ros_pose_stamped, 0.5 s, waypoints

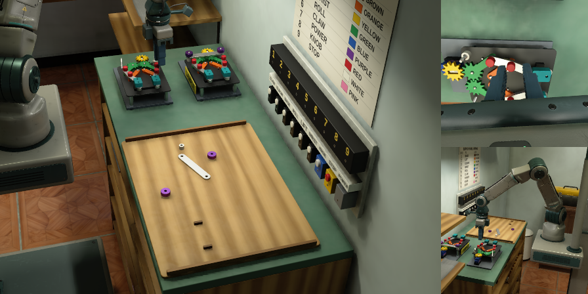R 473 239 115, 0 1 -100, 11 -99 -1, 23. Base. Camera 127 -1375 1038, 26 76 -60, 95 -30 3
pose: {position: {x: 0.4730, y: 0.2391, z: 0.1152}, orientation: {x: -0.998, y: -0.056, z: -0.003, w: 0.003}}
gripper: {position: 0.0227}
base: {forward: 0.0000, left: 0.0000, turn_left: 0.000}

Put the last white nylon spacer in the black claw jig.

pose: {position: {x: 0.4656, y: 0.0294, z: 0.0944}, orientation: {x: -1.000, y: -0.020, z: 0.001, w: 0.000}}
gripper: {position: 0.0257}
base: {forward: 0.0000, left: 0.0001, turn_left: 0.000}
